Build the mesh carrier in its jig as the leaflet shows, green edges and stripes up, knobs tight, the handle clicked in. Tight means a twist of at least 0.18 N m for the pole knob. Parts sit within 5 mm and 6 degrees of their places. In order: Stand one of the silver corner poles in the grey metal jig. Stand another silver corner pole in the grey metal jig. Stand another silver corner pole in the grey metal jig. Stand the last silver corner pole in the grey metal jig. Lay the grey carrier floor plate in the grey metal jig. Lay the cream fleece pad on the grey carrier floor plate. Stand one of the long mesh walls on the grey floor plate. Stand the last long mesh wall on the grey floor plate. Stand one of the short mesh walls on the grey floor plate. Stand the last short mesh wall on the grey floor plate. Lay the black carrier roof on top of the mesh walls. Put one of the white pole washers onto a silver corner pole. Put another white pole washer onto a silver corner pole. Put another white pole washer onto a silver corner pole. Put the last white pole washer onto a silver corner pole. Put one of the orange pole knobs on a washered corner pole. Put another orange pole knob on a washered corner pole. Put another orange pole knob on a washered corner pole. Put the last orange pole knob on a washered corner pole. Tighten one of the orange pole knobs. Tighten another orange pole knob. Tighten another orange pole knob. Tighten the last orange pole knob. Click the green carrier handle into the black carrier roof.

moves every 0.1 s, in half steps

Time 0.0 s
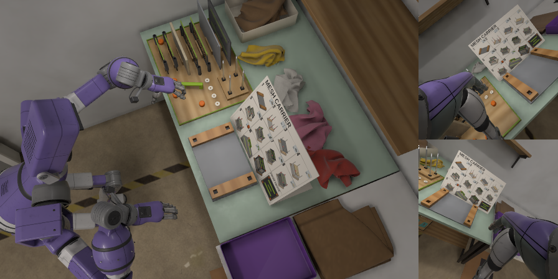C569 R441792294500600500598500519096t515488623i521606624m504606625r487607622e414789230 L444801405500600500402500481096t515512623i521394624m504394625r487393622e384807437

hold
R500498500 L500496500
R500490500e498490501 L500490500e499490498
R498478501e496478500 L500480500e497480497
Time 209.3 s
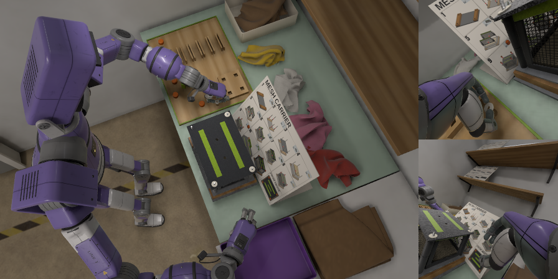C569 R512796290510584554554450567034t515523624i524571625m506571625r490540566e424765240 L491844423501600499400501498008t518472607i518441609m507457569r490459561e400773451

L475418456487500501500m500500497r500500497
L468414446483500501500
L467412444482500499500e486468528
L467414444483500501500m500499498r500499499
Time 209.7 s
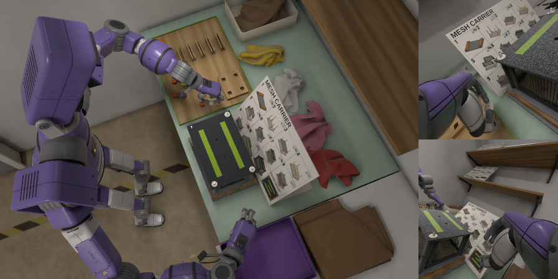C569 R512796290510584554554450567034t515523624i524571625m506571625r490540566e424765240 L485825412501599488400501498008t518472607i518441609m507457566r490459558e396767457

L467416444483500501500
L466420441483500501500
L463430435483500501500r499499499
L458450422483500501500
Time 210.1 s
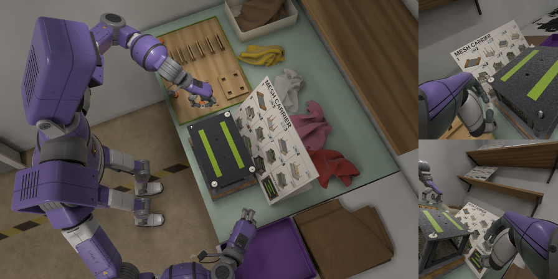C569 R512796290510584554554450567034t515523624i524571625m506571625r490540566e424765240 L477808398501597476400501497009t518472607i518441609m507456565r490458558e395763459

L454476420483500501500
L460496428487500499500
L469510444491502499500
L480518463494502501500
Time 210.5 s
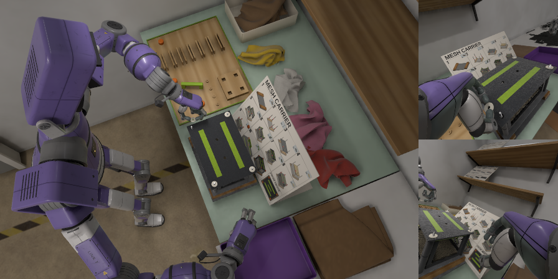C569 R512796290510584554554450567034t515523624i524571625m506571625r490540566e424765240 L469805383501594467400501497009t518472607i518441609m507456565r489458557e394769455

L489518481
L495512493
L499506498
hold
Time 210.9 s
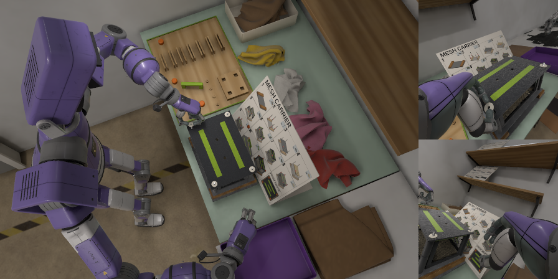C569 R512796290510584554554450567034t515523624i524571625m506571625r490540566e424765240 L467808380501594465400500498009t518472607i518441609m507456565r489458557e393771454

hold
L500508500502502506500
L502514499503502512500
L503510497501502508500
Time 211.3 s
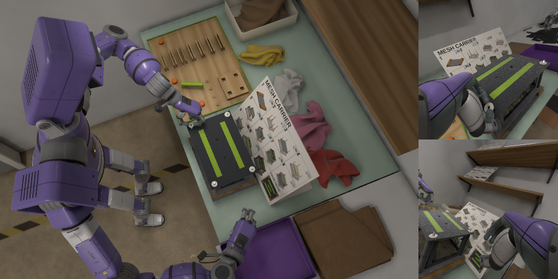C569 R512796290510584554554450567034t515523624i524571625m506571625r490540566e424765240 L467810380497594466400496499009t518472607i518441609m507456565r489458557e395772453

L501506493
L501502493
L501502493504500500500
L500502496518500501500
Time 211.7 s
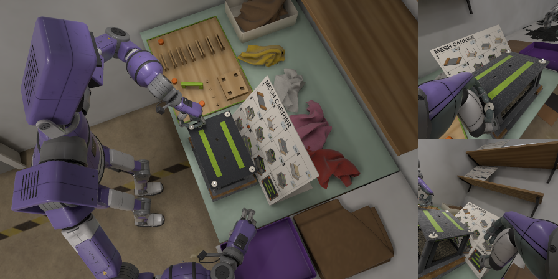C569 R512796290510584554554450567034t515523624i524571625m506571625r490540566e424765240 L468810379496594468400495499009t518472607i518441609m507456565r489458557e396773452

L499504498529500501500
L502504499535500500500e542516471
L502506499538500501500
L502508499529500501500
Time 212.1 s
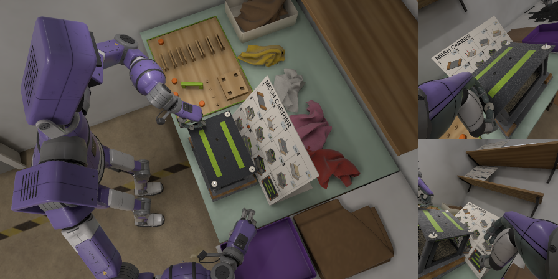C569 R512796290510584554554450567034t515523624i524571625m506571625r490540566e424765240 L468812380495600491400495498009t518472607i518441609m507456565r489458557e404777445

L501510497520500500500
L500506500512500502500
L500502500504500500500
hold
